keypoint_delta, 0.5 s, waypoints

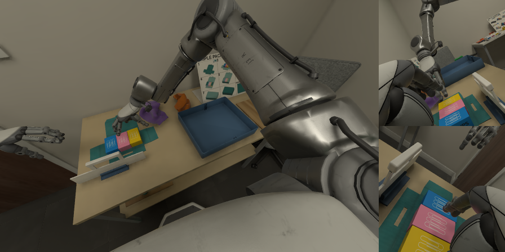R -279 502 386, 0 100 -4, -94 -2 -34, 104, tips 8 -16 131, 26 121 131, 6 126 133, -11 47 60. L -547 439 240, 51 86 7, -77 49 -40, 104, tips 9 10 133, 25 -112 135, 6 -112 136, -11 -113 131. Base. Camera 590, 0 78 63, 100 0 0

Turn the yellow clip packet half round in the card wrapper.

R496501495457499568540503455t500500500i500501499m500500500r500500500 L500500500t501500501i500500500m500500499r500500500 B500500500
